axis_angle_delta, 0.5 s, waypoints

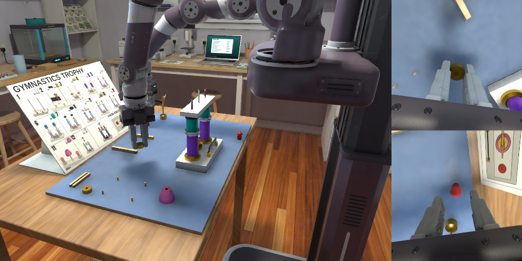R 602 -187 75, 0 0 -100, 100 -1 0, 42. L 464 108 84, 1 0 -100, -70 -71 0, 23. Base. Camera 40 790 471, 30 -86 -40, -94 -33 0

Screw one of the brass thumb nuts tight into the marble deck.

right position: 0.0 0.0 0.0; rotation: -0.58 -0.81 0.01 0.1
left position: -9.3 -3.6 17.4; rotation: 0.16 0.98 0.07 0.5; gripper: 0.0
base: 0.0 0.0 0.0
